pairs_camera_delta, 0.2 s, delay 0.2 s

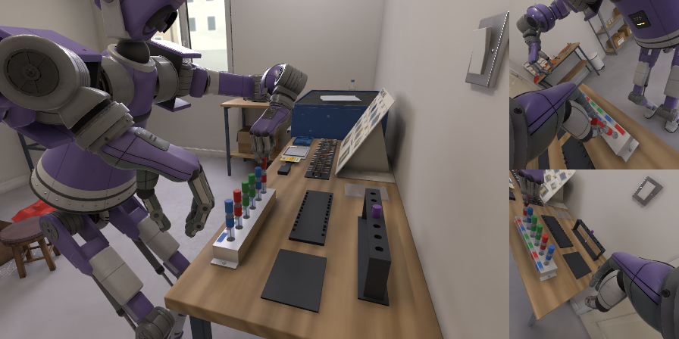R -106 70 385, 2 93 37, 98 -9 17, 19, tips 15 30 125, 21 64 125, 4 64 125, -12 64 122. L 23 -29 747, 2 93 36, 63 -29 72, 4, tips 15 -33 124, 16 -58 125, 7 -45 63, -10 -43 56. Base. Camera 1190, -2 -93 -37

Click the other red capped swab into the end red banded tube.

R: position x=+0 y=+0 z=+0 grip=+1 thumb thumb_x=+0 thumb_y=+0 thumb_z=+0 index index_x=+0 index_y=+0 index_z=+0 middle middle_x=+0 middle_y=+0 middle_z=+0 ring ring_x=+0 ring_y=+0 ring_z=+0 | L: position x=-1 y=+9 z=+3 grip=-4 thumb thumb_x=+2 thumb_y=-15 thumb_z=-5 index index_x=+3 index_y=+16 index_z=-6 ring ring_x=+0 ring_y=+0 ring_z=+0 | base forward=+0 left=+0 turn_left=+0.0
